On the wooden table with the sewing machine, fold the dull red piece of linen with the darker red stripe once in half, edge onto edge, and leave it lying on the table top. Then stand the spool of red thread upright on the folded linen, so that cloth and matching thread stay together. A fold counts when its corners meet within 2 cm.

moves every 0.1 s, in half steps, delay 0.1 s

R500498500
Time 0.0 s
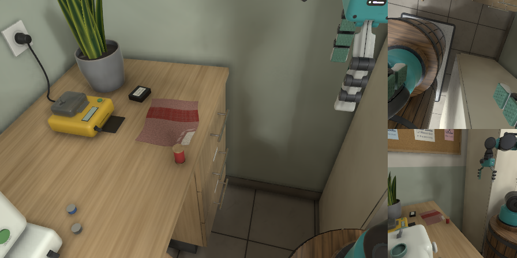C544 R552571342500600500526500596116

R495502505500504500500
R485510510499510502500
R470518519499518504500
R457526528497526503500
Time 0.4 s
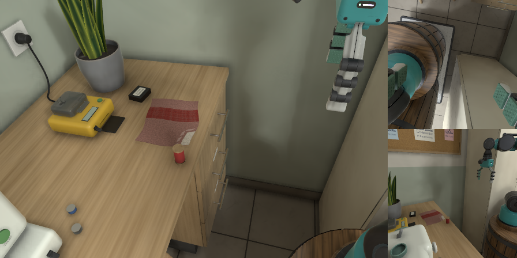C544 R549573345499600499534501594116

R449532536497532503500
R446534539498534506500
R446534539498536506500
R444534537498536506500
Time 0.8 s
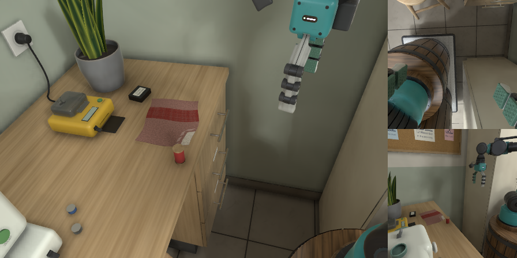C544 R537581353496600498556504583116

R444534539498536506500
R444534539498534508500
R444536539498534508500
R444536537498536506500
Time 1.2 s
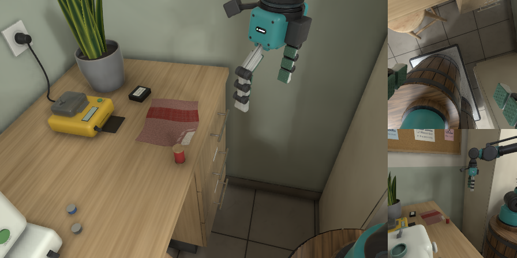C544 R524589361492600498576508565116

R446534537498536506500
R444532539498534506500
R444534539498534506500
R444534539498534506500
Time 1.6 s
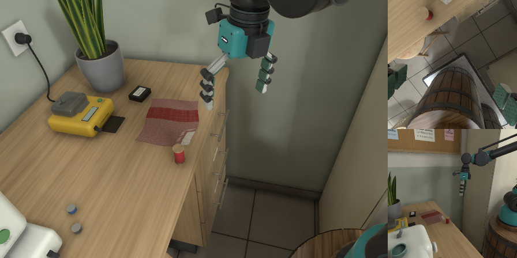C544 R512597369488599499590511542116

R444534537498534506500
R444534537498536506500
R446534539498536506500
R446532539498534508500
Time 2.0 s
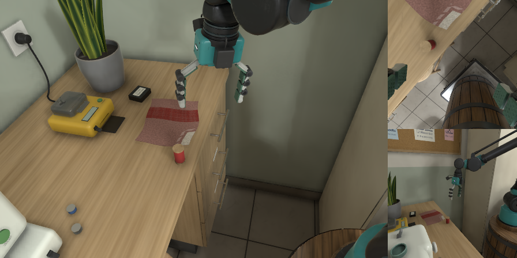C544 R500605378485599501598515516116

R444532537498534508500
R444534537498534506500
R447532535499534504500
R449530534498532506500
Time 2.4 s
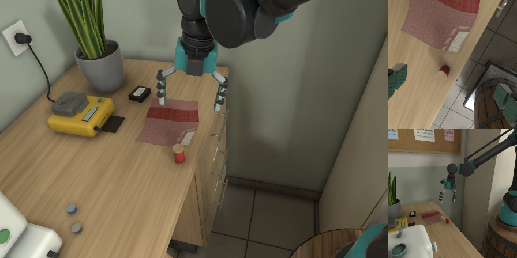C544 R487613386482598503598519490116

R460524526498526506500
R474514518499516504500
R485506508499508502500
hold
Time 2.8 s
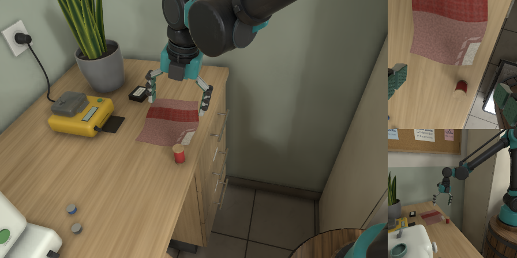C544 R481618391480598505595521476116

hold
hold
hold
hold
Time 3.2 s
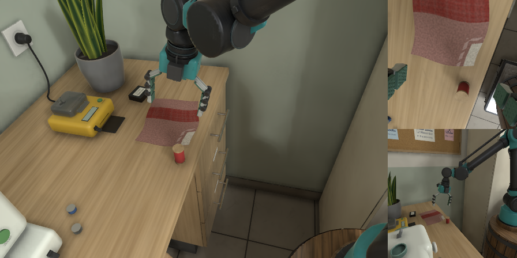C544 R481618391480598505595521476116

R503494497
hold
hold
R502498501500500500495
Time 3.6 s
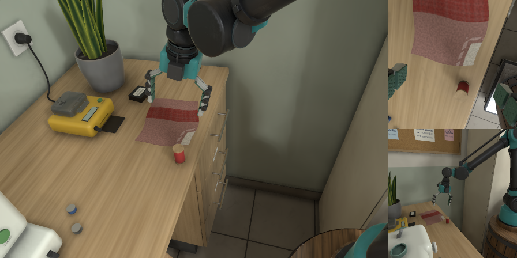C544 R481617390480598505595521476116

R509508506501500504500
R518520517502498509484
R533534532504494516500
R542546543505492520474
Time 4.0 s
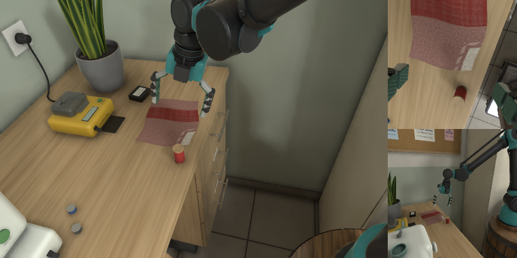C544 R485622395473596505594528478103

R549554549506490524500
R550556551506490524488
R546552546505492520500
R538550537504494516495
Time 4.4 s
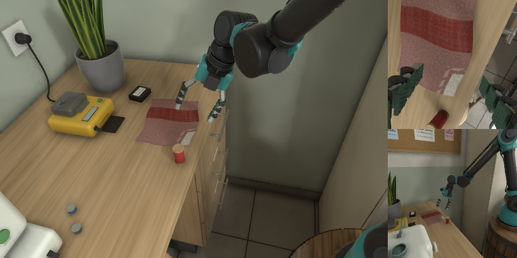C544 R495635406456589506588545486078

R523550523503496511500
R512548509
R504538501
R501528498
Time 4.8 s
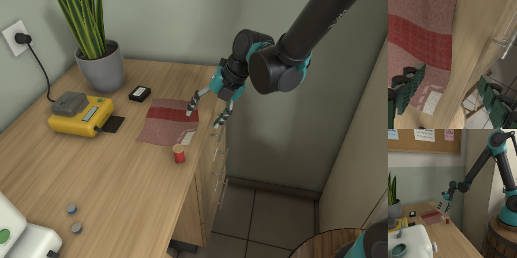C544 R498644409451587507586550488077

R501514498
hold
hold
hold
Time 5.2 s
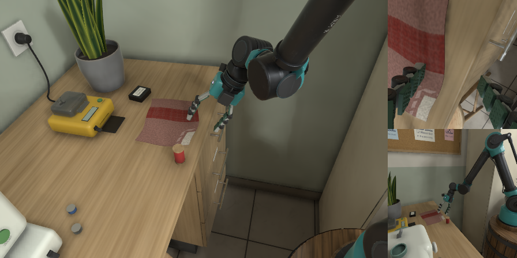C544 R498647409451587507586549488077

R501500498
R501506498
R501508498
R501508498
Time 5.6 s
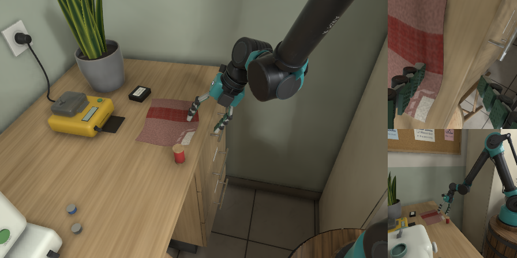C544 R498649409451587507586549488077

R501508498
R501508498
R501508498
R501496498
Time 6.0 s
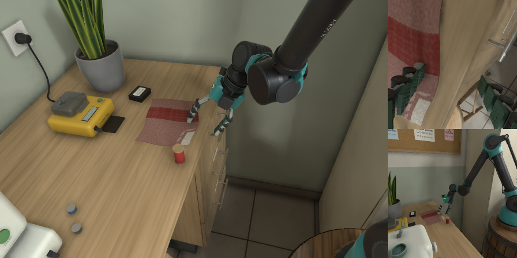C544 R498651409451587507586550488079

hold
hold
hold
hold
